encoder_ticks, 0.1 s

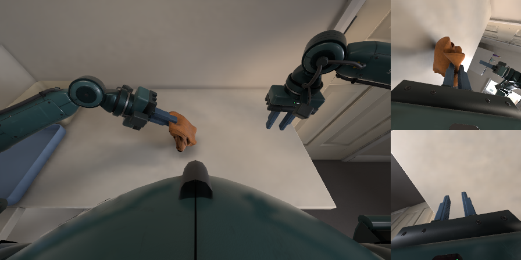R joints 100 60 -98 120 -86 88 -112, 391 -240 914, 0 0 -100, 14 99 0, 28. L joints 53 57 -59 123 96 -52 62, 399 72 920, 12 -78 -61, 10 -60 79, 10. Torso joints 327. Base. Head 0 52. Camera 105 0 1249, 62 0 -78, 0 -100 0
3186,2730,934,3410,1075,3052,768,28,2656,2693,1382,3442,3139,1459,2754,10,327,0,0,2048,2048,2634

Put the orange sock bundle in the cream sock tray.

3186,2730,934,3410,1074,3052,768,28,2666,2725,1404,3469,3132,1473,2810,6,327,0,0,2048,2050,2633
